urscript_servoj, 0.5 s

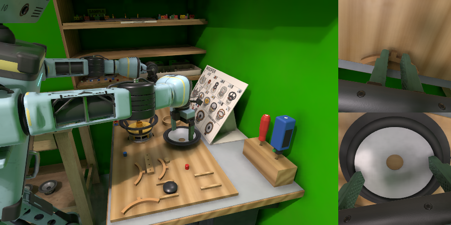R joints 105 -1 -100 41 -86 79 31, 622 -36 52, 0 0 -100, 19 -98 0, 104. L joints 102 29 -88 37 -93 81 -96, 657 376 52, 1 0 -100, -97 24 -1, 20. Torso joints 454. Base. Camera 237 -705 505, 40 82 -42, 89 -45 -3
servoj([1.8363, -0.0142, -1.7456, 0.7199, -1.4991, 1.3822, 0.5435]) # right
rq_move(15) # right
servoj([1.7743, 0.5054, -1.5438, 0.6403, -1.6172, 1.4193, -1.6737]) # left
rq_move(209) # left
set_torso([0.454])
set_base([0.000, 0.000, 0.0000])

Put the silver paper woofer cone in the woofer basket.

servoj([1.9059, 0.0158, -1.7221, 0.7912, -1.4783, 1.4419, 0.5794]) # right
rq_move(7) # right
servoj([1.7742, 0.5069, -1.5438, 0.6427, -1.6172, 1.4192, -1.6727]) # left
